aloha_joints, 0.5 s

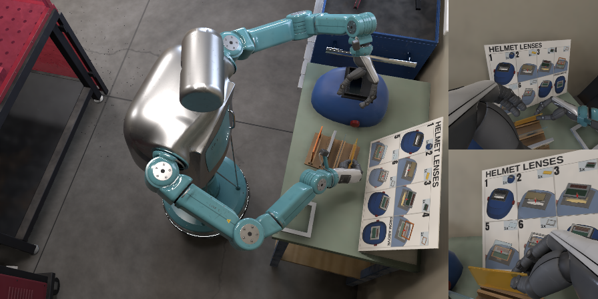R joints 81 15 -88 82 -142 33 -74, 596 113 937, 0 77 -64, 100 1 0, 0, tips 15 39 124, 22 51 126, 4 53 125. L joints 75 53 -31 97 94 -91 61, 514 234 1140, -24 -71 -67, -94 0 34, 70, tips 15 -4 124, 21 -89 125, 4 -90 125. Torso joints 275. Base. Camera 455 -509 2244, -21 35 -91, 92 39 -6
[1.315, 0.924, -0.536, 1.692, 1.642, -1.584, 1.057, 0.73, 0.015, -0.004, 0.124, 0.021, -0.089, 0.125, 0.004, -0.090, 0.125, 1.421, 0.262, -1.544, 1.429, -2.479, 0.571, -1.293, 0.00, 0.015, 0.039, 0.124, 0.022, 0.051, 0.126, 0.004, 0.053, 0.125, 0.275, 0.000, 0.000, 0.000]

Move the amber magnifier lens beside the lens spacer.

[1.317, 0.923, -0.536, 1.691, 1.642, -1.586, 1.057, 0.73, 0.015, -0.005, 0.124, 0.021, -0.089, 0.125, 0.004, -0.089, 0.125, 1.601, 0.291, -1.548, 1.535, -2.351, 0.651, -1.329, 0.00, 0.017, 0.055, 0.118, 0.020, 0.040, 0.121, 0.004, 0.049, 0.123, 0.274, 0.000, 0.000, 0.000]
